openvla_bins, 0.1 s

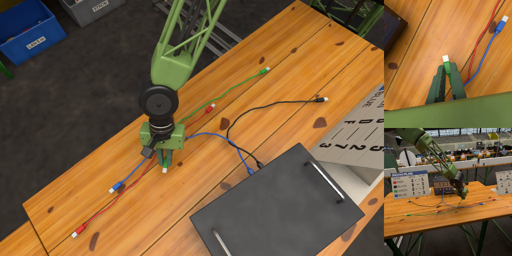R -76 106 698, -1 76 65, -99 -7 7, 13. Base. Camera 726, -4 -42 -91

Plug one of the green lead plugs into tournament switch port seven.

141 136 124 127 119 111 15 128 128 128
